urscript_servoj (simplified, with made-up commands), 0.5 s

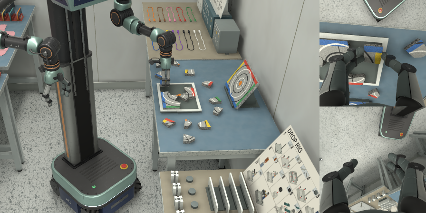R joints -39 53 137 40 -84 -65, 236 -321 164, 0 2 -100, -19 98 2, 70, tips 0 -44 146, 12 43 147, -12 43 147. L joints -15 1 107 2 -91 -40, 335 241 48, 1 -1 -100, -76 65 -2, 36, tips 0 27 145, 12 -26 146, -12 -26 146. Torso joints 929. Base. Camera 1447 -1023 1111, -54 60 -59, 73 69 4
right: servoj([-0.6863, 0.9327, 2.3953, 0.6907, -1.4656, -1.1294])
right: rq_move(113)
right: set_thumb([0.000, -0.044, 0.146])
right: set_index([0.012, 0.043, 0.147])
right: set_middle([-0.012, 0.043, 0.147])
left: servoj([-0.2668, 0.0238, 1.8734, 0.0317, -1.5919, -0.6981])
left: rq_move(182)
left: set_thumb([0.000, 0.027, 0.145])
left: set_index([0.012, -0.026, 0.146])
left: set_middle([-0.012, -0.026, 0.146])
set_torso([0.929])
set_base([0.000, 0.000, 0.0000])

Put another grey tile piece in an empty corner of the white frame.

right: servoj([-0.6870, 0.9341, 2.3950, 0.6912, -1.4647, -1.1286])
right: rq_move(112)
left: servoj([-0.2657, 0.0245, 1.8332, 0.0321, -1.5529, -0.6992])
left: rq_move(211)
left: set_thumb([0.000, 0.017, 0.143])
left: set_index([0.012, -0.019, 0.144])
left: set_middle([-0.012, -0.019, 0.145])
